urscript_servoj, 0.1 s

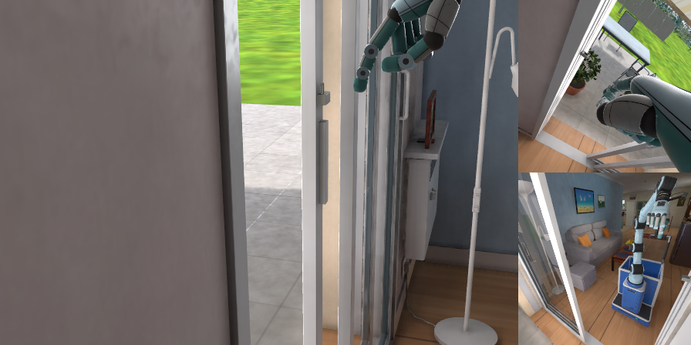R joints -30 -19 2 78 -17 86 26, 589 141 1333, 0 0 -100, 100 0 0, 0, tips 39 96 111, 34 133 143, 6 47 82, -12 44 72, -27 44 69. Camera 505 997 1488, 33 -89 -31, -94 -34 -3
servoj([-0.5177, -0.3289, 0.0318, 1.3640, -0.3039, 1.4984, 0.4497])
rq_move(255)
set_thumb([0.039, 0.096, 0.111])
set_index([0.034, 0.133, 0.143])
set_middle([0.006, 0.047, 0.082])
set_ring([-0.012, 0.044, 0.072])
set_little([-0.027, 0.044, 0.069])

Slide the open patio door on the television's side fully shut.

servoj([-0.5056, -0.3331, 0.0333, 1.3696, -0.2975, 1.4906, 0.4464])
set_thumb([0.039, 0.093, 0.113])
set_index([0.034, 0.131, 0.144])
set_middle([0.006, 0.048, 0.076])
set_ring([-0.011, 0.044, 0.070])
set_little([-0.026, 0.044, 0.066])
